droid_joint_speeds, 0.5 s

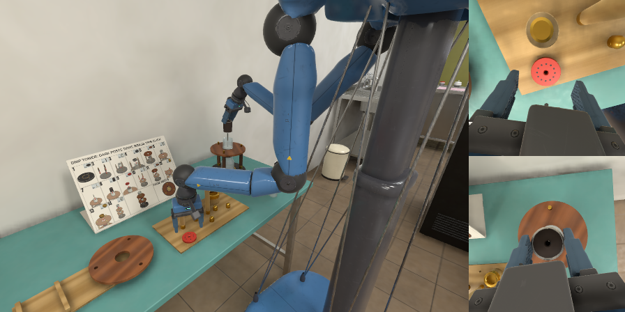R joints -15 29 88 -1 -89 2, 673 -62 319, 46 10 -88, 22 -97 0, 47. L joints 38 -11 100 7 -84 -59, 331 376 72, 13 -5 -99, -35 -94 1, 78. Torso joints 759. Base. Camera -312 683 662, 71 -57 -41, -62 -78 1

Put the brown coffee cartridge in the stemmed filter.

[0.00, -0.01, -0.02, 0.00, 0.03, 0.00, 0.60, 0.00, 0.01, -0.07, 0.00, 0.05, 0.00, 0.17, 0.000, 0.000, 0.000, 0.000]
